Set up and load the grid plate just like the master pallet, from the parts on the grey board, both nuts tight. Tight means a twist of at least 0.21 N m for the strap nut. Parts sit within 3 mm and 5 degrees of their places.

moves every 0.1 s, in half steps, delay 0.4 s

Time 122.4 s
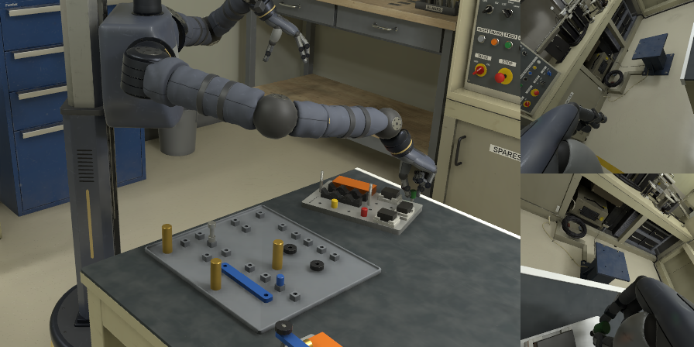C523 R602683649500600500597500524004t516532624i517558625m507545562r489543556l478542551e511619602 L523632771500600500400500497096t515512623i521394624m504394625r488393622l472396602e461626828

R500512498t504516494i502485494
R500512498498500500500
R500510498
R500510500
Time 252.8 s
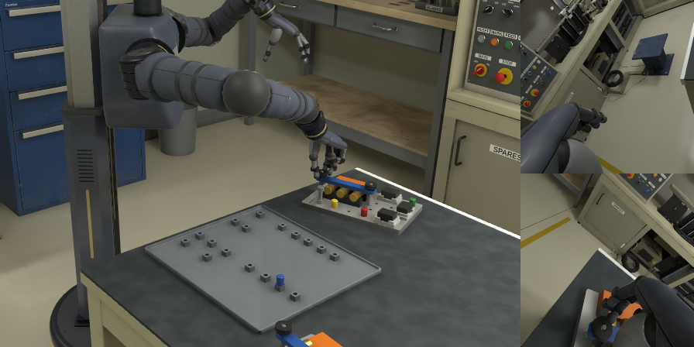C523 R546677666499600500573501569025t515525624i524565626m506565626r490540566l479539560e496600581 L523632771500600500400500497096t515512623i521394624m504394625r488393622l472396602e461626828

R500500500498570500500r500500497l500500498
R502500500498586500500t504521493i498490497m500490496r500500497l500500498
R502500500500588498500t505524492i497488496m500488495l500500498
R502500500500588498500t506527490i497487495m499487494r500501498l500501498
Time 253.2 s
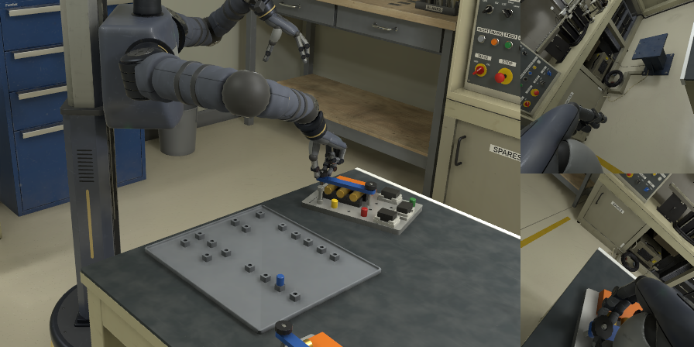C523 R546678665499600500574501567022t515528624i524565625m506564625r490540562l479539556e496601581 L523632771500600500400500497096t515512623i521394624m504394625r488393622l472396602e461626828

R502500498498588500500t506528489m499486494r500501498l500501498e550512563
R502500498498588500500e550500571
R502498498498582500500t507528489i498487496r499501499l500501499
R502498498498550500500e524502543
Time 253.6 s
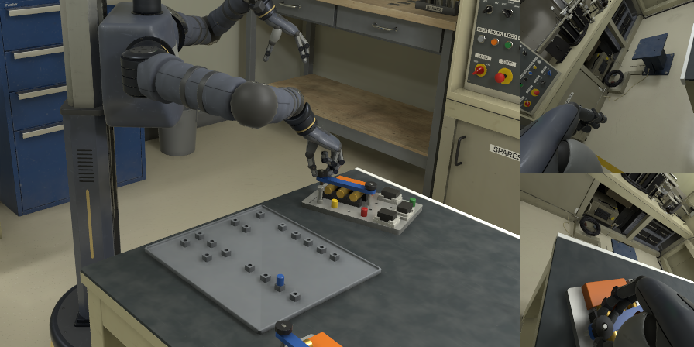C523 R545678666499600500599501515021t513528624i524565625m507565625r490540559l479540554e501608586 L523632771500600500400500497096t515512623i521394624m504394625r488393622l472396602e461626828

hold
R500498496498504500500t510529489r500502499l500501499
hold
hold
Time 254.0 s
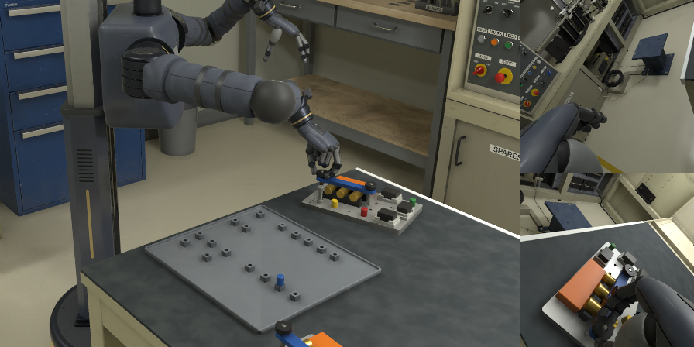C523 R545678666499600501588501452021t512528624i524564624m506564625r490541557l479541552e511610600 L523632771500600500400500497096t515512623i521394624m504394625r488393622l472396602e461626828

R500500500500500500500t511529489
hold
hold
Rt512529489
